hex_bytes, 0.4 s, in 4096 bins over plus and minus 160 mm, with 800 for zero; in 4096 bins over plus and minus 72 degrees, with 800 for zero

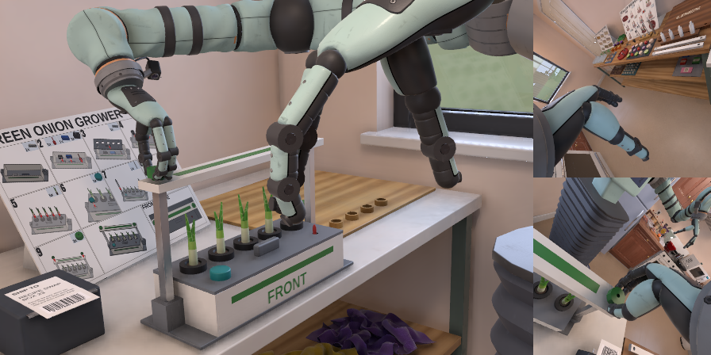R -156 186 802, 0 100 0, 63 0 -77, 24, tips 13 20 104, 20 58 106, 5 56 105. L 52 86 318, 0 100 0, 92 0 39, 81, tips 13 10 103, 18 -89 104, 3 -90 105. Base. Camera 421, -1 25 97, 100 5 0

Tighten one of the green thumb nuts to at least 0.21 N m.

7F380180880680232D9118027B58007FF8398028008448017F87F3806800800800000800800800800800800800800800800800800
